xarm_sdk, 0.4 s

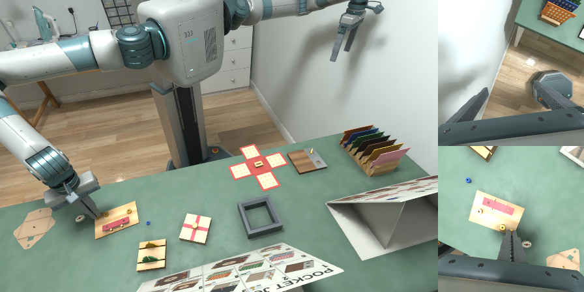R 235 -620 32, 0 0 -100, -16 -99 0, 3. L 452 551 244, 0 0 -100, 0 -100 0, 128. Base. Camera 804 -549 707, -52 46 -72, 70 71 -4
right.set_servo_cartesian([234.6, -620.2, 31.6, -179.8, 0.0, -9.2])
right.set_gripper_position(21)
left.set_servo_cartesian([452.4, 550.9, 244.1, 180.0, 0.1, 0.0])
left.set_gripper_position(850)
base.move(0.0, 0.0, 0.0)

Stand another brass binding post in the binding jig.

right.set_servo_cartesian([244.2, -602.3, 76.5, -179.8, 0.0, -9.2])
right.set_gripper_position(1)
left.set_servo_cartesian([452.3, 551.0, 244.1, 179.9, 0.1, 0.0])
